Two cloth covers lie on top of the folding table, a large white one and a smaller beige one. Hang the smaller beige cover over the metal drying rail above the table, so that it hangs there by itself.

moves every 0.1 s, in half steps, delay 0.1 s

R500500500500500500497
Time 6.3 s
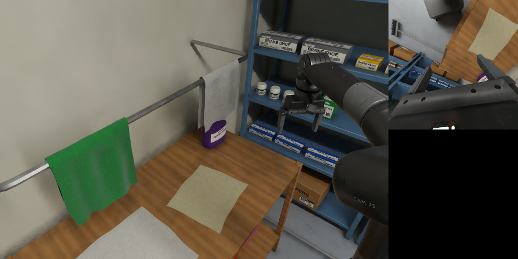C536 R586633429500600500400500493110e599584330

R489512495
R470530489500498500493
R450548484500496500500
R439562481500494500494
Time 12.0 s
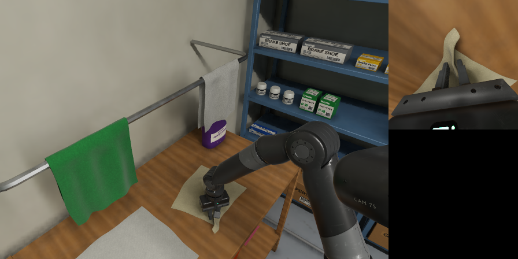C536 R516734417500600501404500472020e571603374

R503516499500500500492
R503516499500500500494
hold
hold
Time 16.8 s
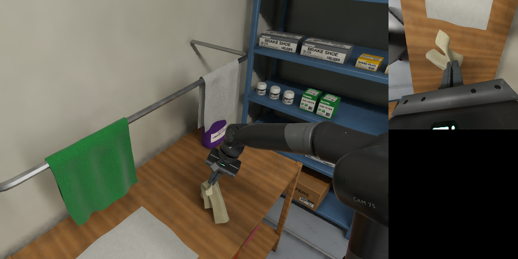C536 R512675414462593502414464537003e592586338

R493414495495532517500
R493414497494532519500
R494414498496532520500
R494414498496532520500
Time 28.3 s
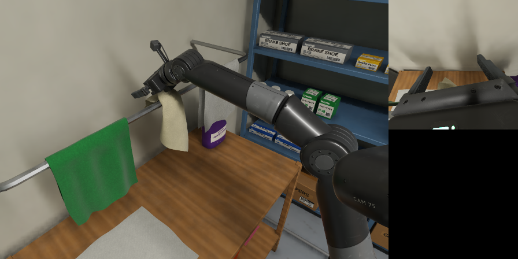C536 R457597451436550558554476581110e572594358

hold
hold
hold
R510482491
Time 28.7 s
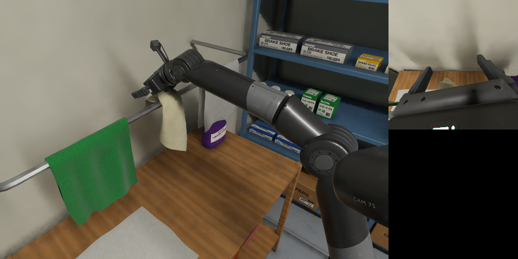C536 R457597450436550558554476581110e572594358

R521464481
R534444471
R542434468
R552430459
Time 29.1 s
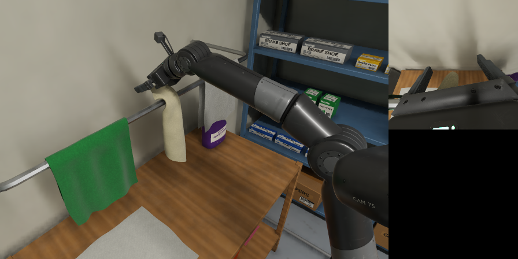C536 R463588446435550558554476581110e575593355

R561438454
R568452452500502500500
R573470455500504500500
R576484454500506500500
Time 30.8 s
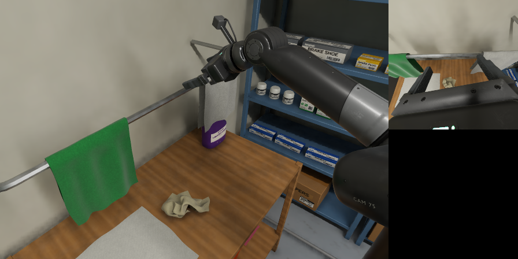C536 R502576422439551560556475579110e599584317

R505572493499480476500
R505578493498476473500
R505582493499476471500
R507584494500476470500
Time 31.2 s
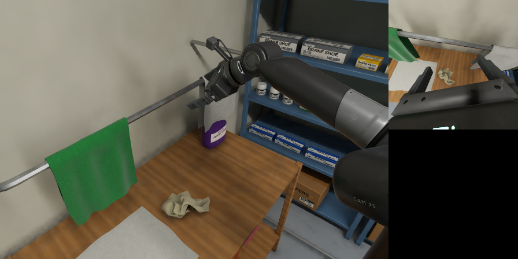C536 R502591420441562551539467586110e599584317

R507582494500476470500
R507582494499476471500
R507582494499476471500
R507582494499476471500
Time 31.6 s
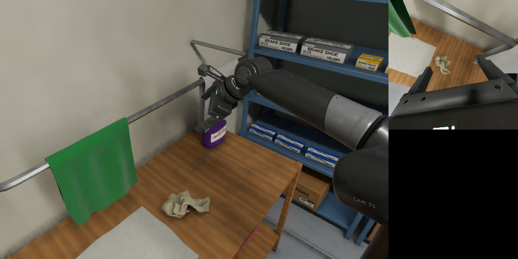C536 R504609419448575541515461591110e598584320

R507582494499476471500
R505586498499478471500
R502588501499478471500
R501588503499476471500
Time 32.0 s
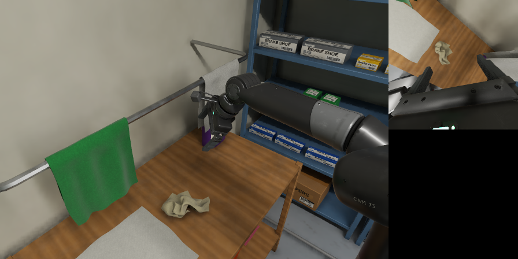C536 R505627418458585532490460591110e596584324

R498592506496474472500
R492594508493474475500
R490596509490472478500
R489600511490472478500
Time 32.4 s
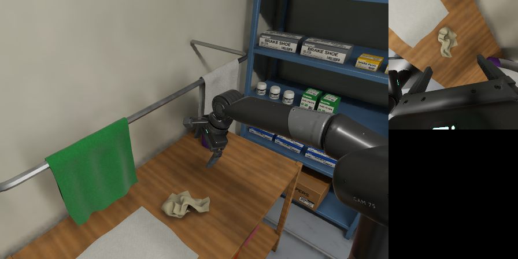C536 R504647420471593523465467588110e591585334

R486602514490472478500
R483602515490472478500
R484602517490472478500
R483600519491474481500
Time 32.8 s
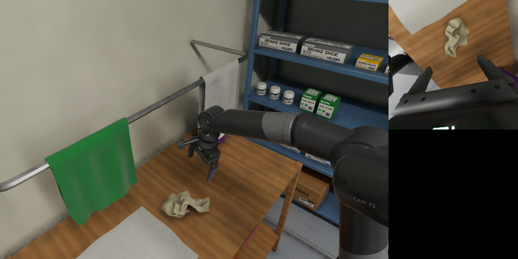C536 R501670422483598510443482580110e583589349

R482596516491474481500
R486582514492478484500
R488564512495484487500
R495534507497490492500
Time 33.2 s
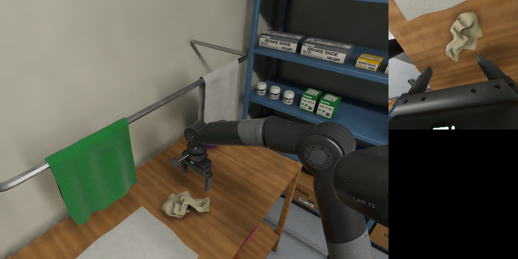C536 R498690426497600501427497568110e572597364

R499510502
hold
hold
R506502502500484500496
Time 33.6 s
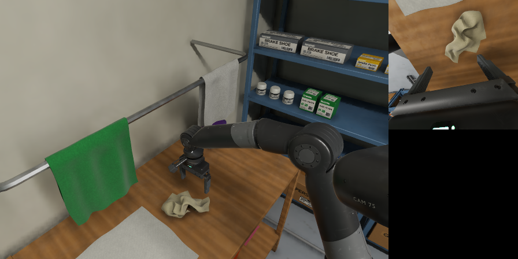C536 R497695427500600500424500565110e570600368

R511508505500464500488
R515512506500450500500
R515512506500440500481
R518512508500434500500
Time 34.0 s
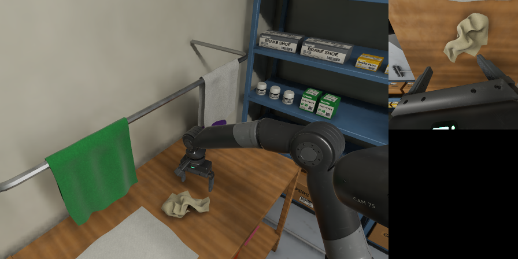C536 R500697428500600500409500540105e571600369

R518512508500432500483
R518514508500432500500
R518514508500432500493
R520514509500432500500
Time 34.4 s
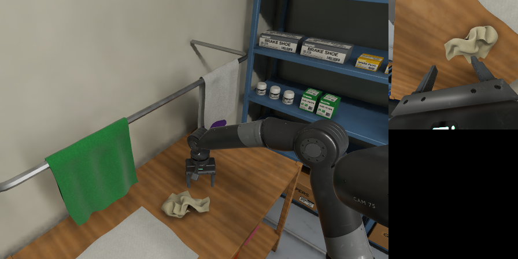C536 R503700430500600500400500490079e575600372

R518514508500432500495e526506522
R515518506500432500500
R513522505500432500496
R511524505500432500500
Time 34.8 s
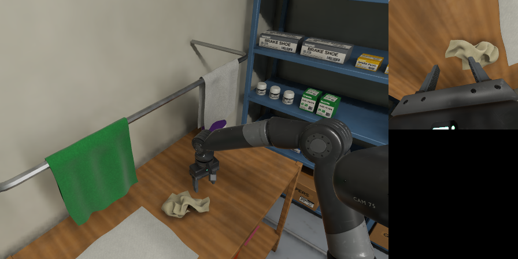C536 R507704431500600500418500442067e580602376

R511526505500432500496
R511526505500432500500
R509524504500432500495
R509524504500434500500
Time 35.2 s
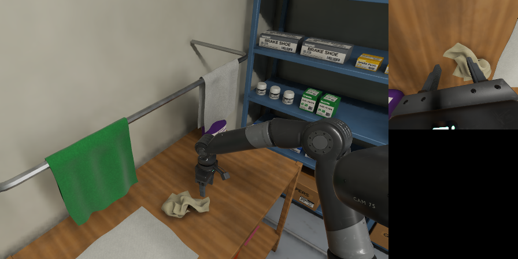C536 R509709432500600500458500409059e583604381

R509524504500436500500
R509520504500446500500
R507516503500458500500
R504508502500476500500
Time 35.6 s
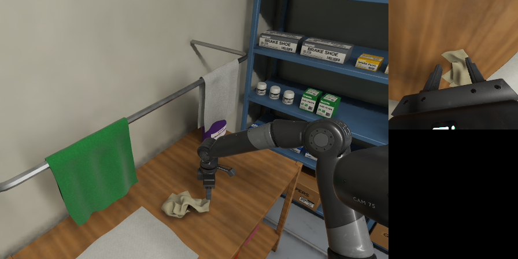C536 R511714433500600500497500400058e586607386

R500502500500492500503
hold
R500500500
hold
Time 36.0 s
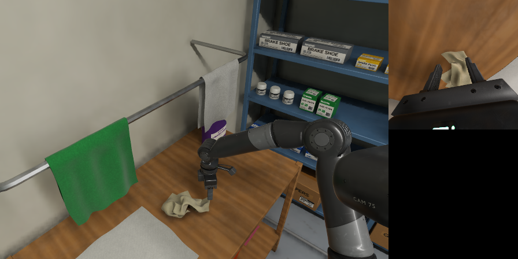C536 R512715433500600500508500400058e587608387

R500500500500500500497
hold
hold
R494522498
R490544498
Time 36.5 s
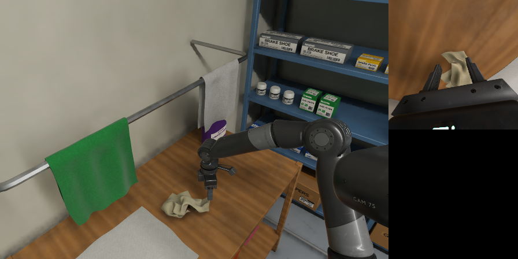C536 R511715433500600500508500400056e587608387

R487554499e486528529
R489554500
R494550500
R496544498
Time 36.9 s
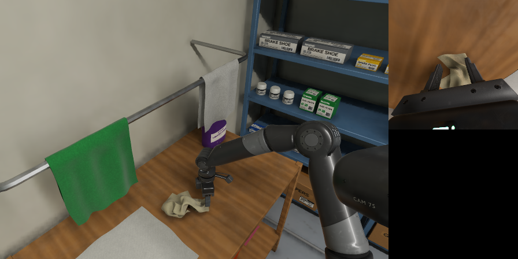C536 R509727433500600500508500400056e584613392

R500540500
R500536500
R500520500
hold
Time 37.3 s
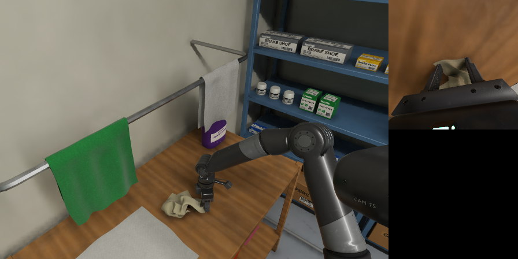C536 R509734433500600500508500400056e581617396

R500512500500500500500
hold
hold
R500512500503500499490
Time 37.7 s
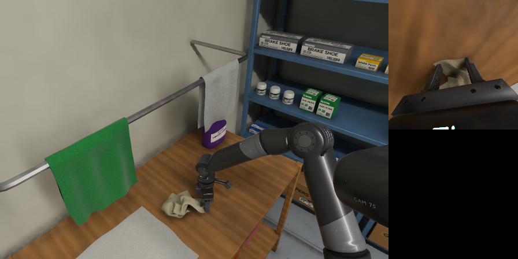C536 R509734433500600499508499400056e582617396

R500512500502500501490
R500512500500500500490
hold
hold
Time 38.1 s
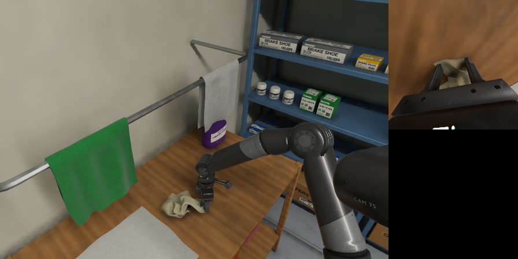C536 R509734433500600499508499400055e582617396

R503512499503500499490
R503512499503500499490
R502512501501502498490
hold
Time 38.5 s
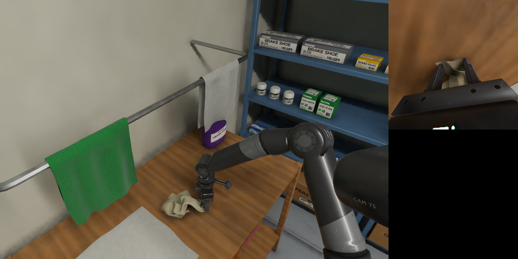C536 R509734433500600500508500400046e581617396

hold
R503512499502500501490
R504512500502500501490
R504512502501500498490
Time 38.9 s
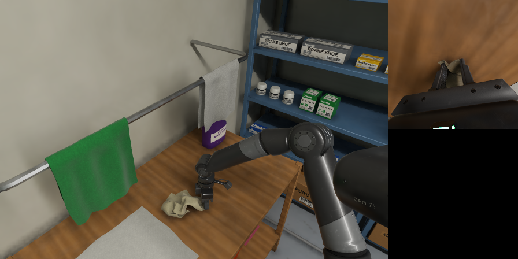C536 R509734432499600499508499400028e581617396

R502512501501500498490
R502512501503500499490
R502512501503500499491
R502512501501500498493
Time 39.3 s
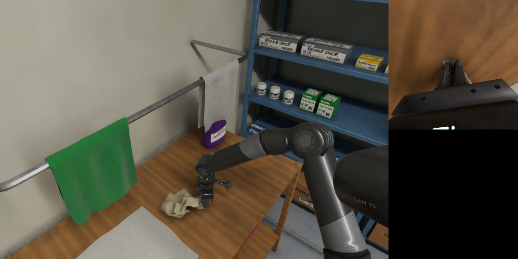C536 R509734433500600500508500400009e581617396

R502512501
hold
hold
hold
R503512499500500500490
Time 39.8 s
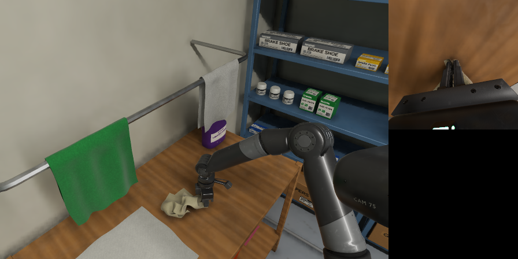C536 R509734433500600500508500400005e581617396

hold
hold
R501508498
R501490498503496499500
R503466499505492498500
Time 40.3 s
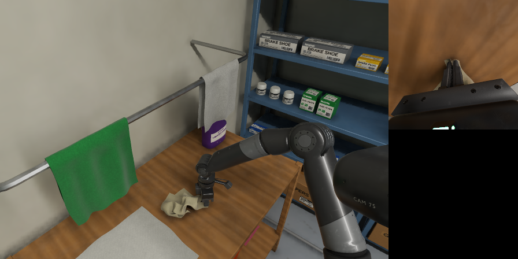C536 R509734433499600500508500400003e582617396

R502436501507490499500
R499414502509486499500
R500402500513482499500
R502400496516478498500
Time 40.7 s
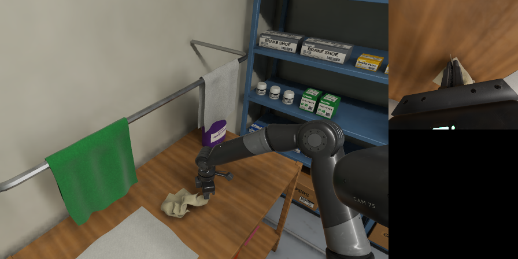C536 R509719433500600506517506402003e584610389

R501402492518474499500
R500406489518470499500e526456439
R499406487520470498500e524458437
R502408486520470498500
